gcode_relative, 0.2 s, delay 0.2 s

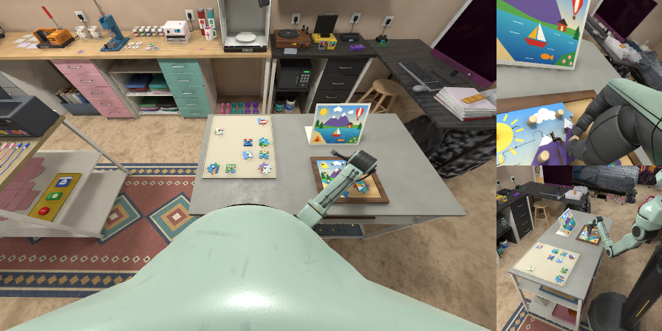R 521 -504 46, 4 -4 -100, 61 -79 6, 0, tips 21 43 148, 23 68 151, 8 54 76, -14 52 68. Base. Head 0 57. Camera 99 -18 754, 54 1 -84, 0 -100 -1

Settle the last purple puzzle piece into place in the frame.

G91 G1 X0.0 Y0.0 Z0.0 A-0.4 B0.0 C1.1 S0.0
